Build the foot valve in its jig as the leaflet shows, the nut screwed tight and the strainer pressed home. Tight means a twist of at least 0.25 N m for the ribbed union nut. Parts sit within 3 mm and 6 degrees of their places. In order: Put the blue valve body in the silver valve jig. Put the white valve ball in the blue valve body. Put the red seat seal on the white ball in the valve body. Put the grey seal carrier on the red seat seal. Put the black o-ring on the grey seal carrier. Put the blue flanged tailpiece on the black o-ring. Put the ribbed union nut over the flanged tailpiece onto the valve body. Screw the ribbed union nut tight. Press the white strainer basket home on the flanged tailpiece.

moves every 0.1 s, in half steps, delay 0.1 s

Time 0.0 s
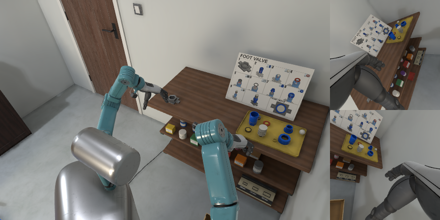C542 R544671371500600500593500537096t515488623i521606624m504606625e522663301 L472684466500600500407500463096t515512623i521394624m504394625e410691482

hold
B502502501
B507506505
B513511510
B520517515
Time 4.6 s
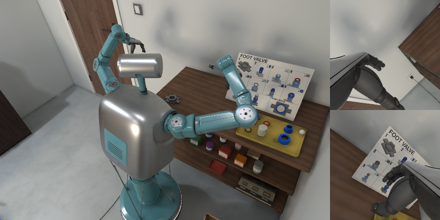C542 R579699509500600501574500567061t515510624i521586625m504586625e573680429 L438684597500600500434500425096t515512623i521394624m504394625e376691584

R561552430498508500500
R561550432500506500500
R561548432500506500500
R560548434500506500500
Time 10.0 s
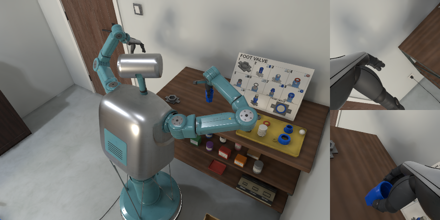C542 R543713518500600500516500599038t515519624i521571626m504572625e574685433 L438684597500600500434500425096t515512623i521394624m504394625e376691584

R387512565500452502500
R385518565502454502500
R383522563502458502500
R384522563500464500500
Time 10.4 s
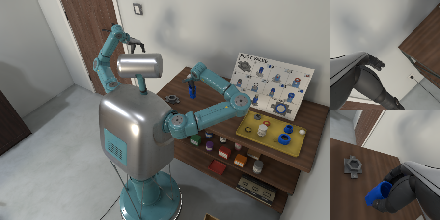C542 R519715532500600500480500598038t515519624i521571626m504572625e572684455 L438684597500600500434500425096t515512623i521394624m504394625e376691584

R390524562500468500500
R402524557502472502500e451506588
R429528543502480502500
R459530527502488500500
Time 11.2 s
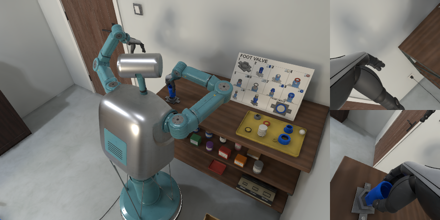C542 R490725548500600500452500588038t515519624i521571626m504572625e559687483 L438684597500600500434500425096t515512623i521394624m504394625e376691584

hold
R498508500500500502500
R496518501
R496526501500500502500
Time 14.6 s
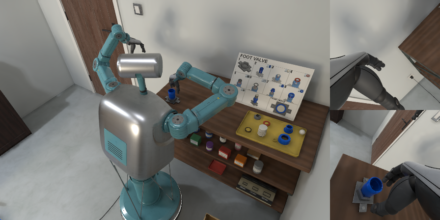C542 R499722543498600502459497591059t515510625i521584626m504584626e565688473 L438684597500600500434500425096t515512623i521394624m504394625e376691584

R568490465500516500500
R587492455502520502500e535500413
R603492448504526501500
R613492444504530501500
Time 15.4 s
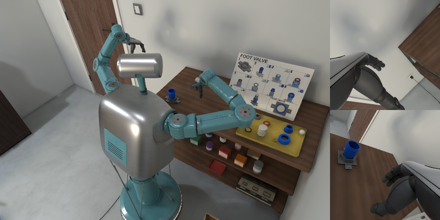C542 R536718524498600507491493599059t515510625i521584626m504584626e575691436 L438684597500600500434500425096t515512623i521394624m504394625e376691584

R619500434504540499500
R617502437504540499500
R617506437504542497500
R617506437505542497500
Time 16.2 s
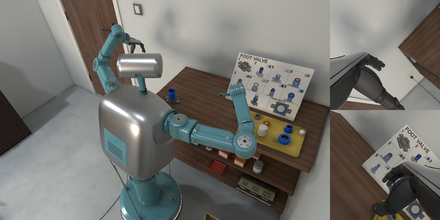C542 R586720497506599513549486586059t515510625i521584626m504584626e565695399 L438684597500600500434500425096t515512623i521394624m504394625e376691584

R616512437503540495500
R614516439503540495500
R614518439503540495500
R612520442503536495500
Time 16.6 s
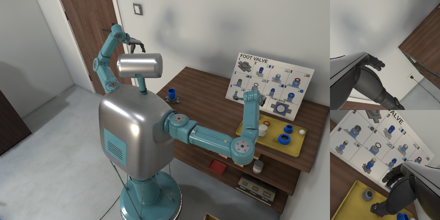C542 R611723483512598513571482568059t515510625i521584626m504584626e562695394 L438684597500600500434500425096t515512623i521394624m504394625e376691584

R610520442501534494500
R611522444501532494500
R613522444501528496500
R611524446501526496500
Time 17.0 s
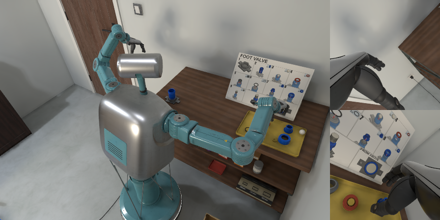C542 R635727470518598511585479548059t515510625i521584626m504584626e563696395 L438684597500600500434500425096t515512623i521394624m504394625e376691584

R606526451501526496500e522502538
R589526459501522496500
R567524470501514496500
R539524482499508496500
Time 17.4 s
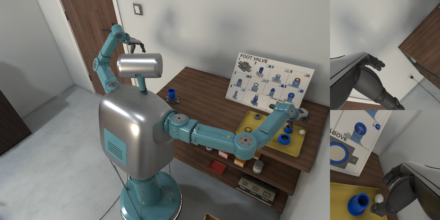C542 R657732459522597508592477531059t515510625i521584626m504584626e567697403 L438684597500600500434500425096t515512623i521394624m504394625e376691584

R517512494
hold
hold
hold
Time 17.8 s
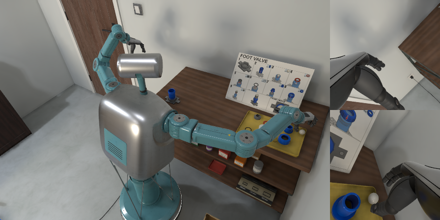C542 R662735457523597507593476528059t515510625i521584626m504584626e568698405 L438684597500600500434500425096t515512623i521394624m504394625e376691584

R500508500t500506500i500495500m500494500
R502516500t500511500i500490500m500489500
R502522500t500503500i500499500m500499500
R502526500t501509499i500495499m500497499
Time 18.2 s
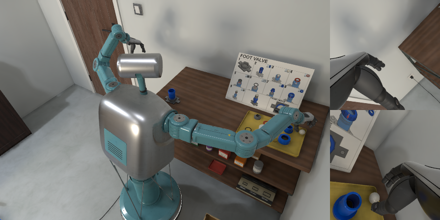C542 R662736456524597507593475528050t515514625i521579626m504579626e568698405 L438684597500600500434500425096t515512623i521394624m504394625e376691584

R500528500t500502500i500496500m500497500
R500528502t500502499i500496499m500496499
R500520502t500508498i500492499m500494499
Rt500502500i500498500m500499500
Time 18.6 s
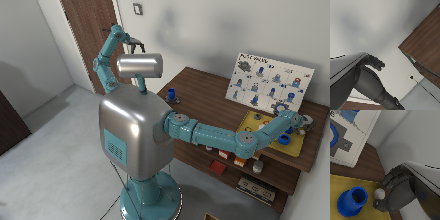C542 R662743457523597507593476528040t515520624i521574625m504574625e568700406 L438684597500600500434500425096t515512623i521394624m504394625e376691584

Rt500506500i500496500m500498500
Rt500496501i500503501m500501501
Rt500500501i500498500m500498500
Rt500503500i500496500m500495500
hold
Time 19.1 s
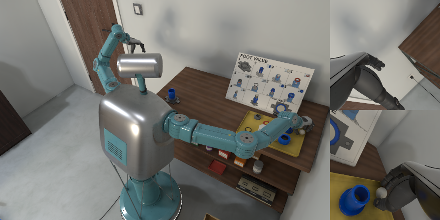C542 R662743457524597507593475528032t515524625i521569625m504571625e568700406 L438684597500600500434500425096t515512623i521394624m504394625e376691584

Rt500505500i500495500m500495500
Rt500504500i500496500m500495500
Rt500504500i500496500m500495500
Rt500499500i499500500m500495500
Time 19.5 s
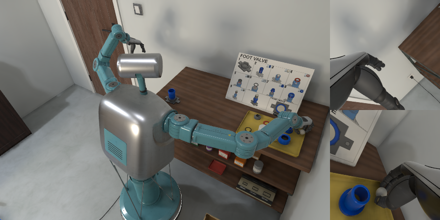C542 R662743457524597507593475528022t515528625i521565625m504565625e568700406 L438684597500600500434500425096t515512623i521394624m504394625e376691584

Rt500503499i500498499m500500499
R500498500t500507498i500496499m500499499
R500480500t500509498
R498460500
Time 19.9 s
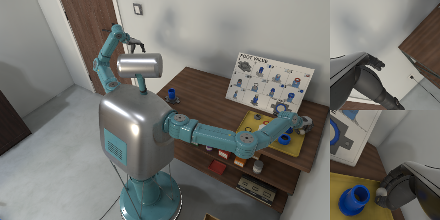C542 R662743457523597507593476528021t515528624i521564625m504565625e568700406 L438684597500600500434500425096t515512623i521394624m504394625e376691584

R498450500i499495499m501497499
R498452502
R500468502
hold
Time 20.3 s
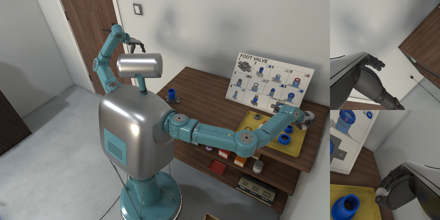C542 R662733457524597507593475528021t515529624i521564625m504565625e568698406 L438684597500600500434500425096t515512623i521394624m504394625e376691584

Rt501507498m500497499
Rt501508498
R495498503
R474492514i500494498
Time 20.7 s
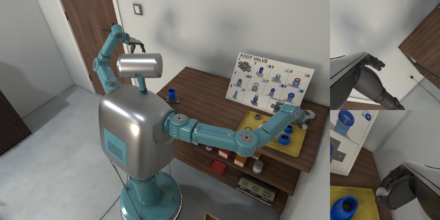C542 R662732457524597507593475528021t515529624i521564625m504565625e569698406 L438684597500600500434500425096t515512623i521394624m504394625e376691584

R448482527500498500500
R423472543500492502500
R405466553501488504500t502510498m500496499
R393464555499482504500
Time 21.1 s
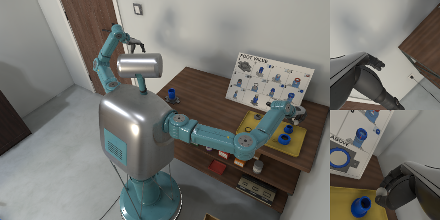C542 R650728464523597508592476531020t515529624i521564625m504565625e566697401 L438684597500600500434500425096t515512623i521394624m504394625e376691584

R387464554497478505500
R383468557497476507500i500494498
R380472560497474507500
R378476562497470507500
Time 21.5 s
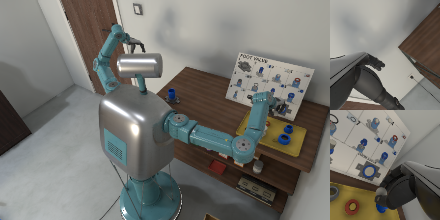C542 R623720477519598510585479548020t516529624i522564625m504564625e563695396 L438684597500600500434500425096t515512623i521394624m504394625e376691584

R381478566497470507500
R383484567497468507500
R385488567497468507500e516490529
R383490565495468507500e520486539
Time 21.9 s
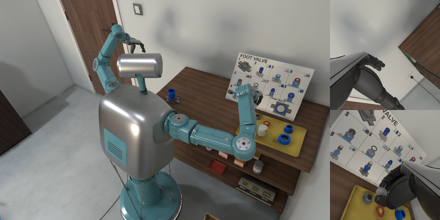C542 R601717489514598511575482564020t516529624i522564625m504564625e565695398 L438684597500600500434500425096t515512623i521394624m504394625e376691584

R381486564495466505500e522484548
R383490563495466505500e524486556
R384490563495466505500
R381492564495468505500
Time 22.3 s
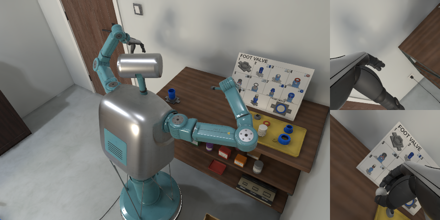C542 R576715503508599510559487580020t516529624i522564625m504564625e569692407 L438684597500600500434500425096t515512623i521394624m504394625e376691584

R379494566495468505500
R379496566495466503500
R379498566495466503500e510476606
R377500567495468503500e503476612
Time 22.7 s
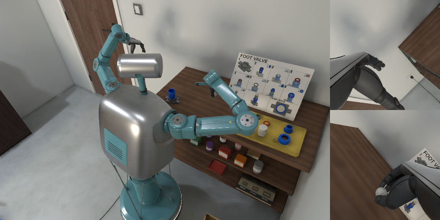C542 R550713516504600507538492592020t516529624i522564625m504564625e574689426 L438684597500600500434500425096t515512623i521394624m504394625e376691584

R377500565495472503500e492474618
R379502564496474503500
R381506564496474503500
R383510563496476501500
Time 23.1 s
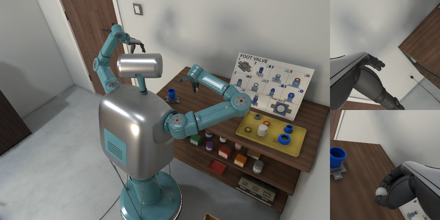C542 R524714530501600504518496598020t516529624i522564625m504564625e572683451 L438684597500600500434500425096t515512623i521394624m504394625e376691584

R382512562498478500500
R388514560498480500500
R397518556498482502500
R419522544498486502500
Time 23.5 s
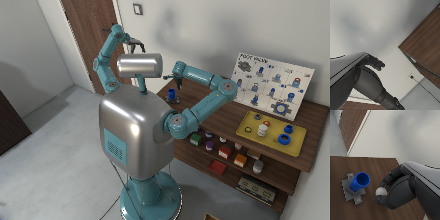C542 R500717543501600500503499600020t516529624i522564625m504564625e562681476 L438684597500600500434500425096t515512623i521394624m504394625e376691584

R443524530500492500500
R472516514500496500500
hold
R500500500
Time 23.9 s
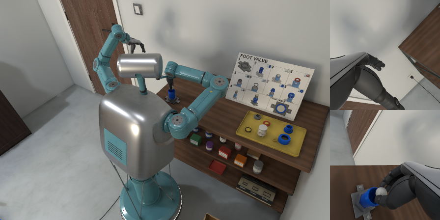C542 R490720548500600500497501600020t516529624i522564625m504564625e554682487 L438684597500600500434500425096t515512623i521394624m504394625e376691584

hold
R500502500
R502508500
R502516500
R500520498
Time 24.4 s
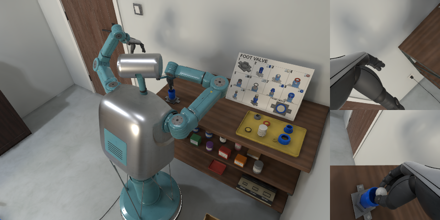C542 R490721548500600500497500600020t516529624i522564625m504564625e554682487 L438684597500600500434500425096t515512623i521394624m504394625e376691584

R498520498
hold
R500504500
hold
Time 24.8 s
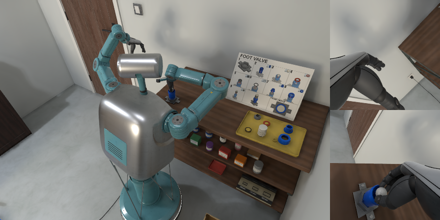C542 R490725548500600500497500600020t516529624i522564625m504564625e554684487 L438684597500600500434500425096t515512623i521394624m504394625e376691584

hold
Rt500505499i499497499m500498499
Rt501500500i500499500m500499500
Rt500499500i500501500m500501500
Rt500499500i500502500m500502500
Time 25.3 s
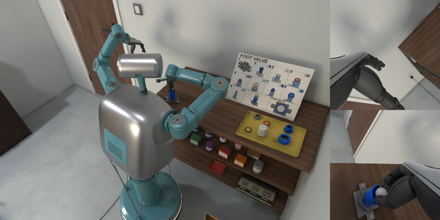C542 R490725548500600500497500600022t516527625i522564625m504564625e554684487 L438684597500600500434500425096t515512623i521394624m504394625e376691584

Rt500498500i500503500m500503500
Rt500497500i500503500m500503500
Rt500492500i500508500m500509500
Rt499492500i500508500
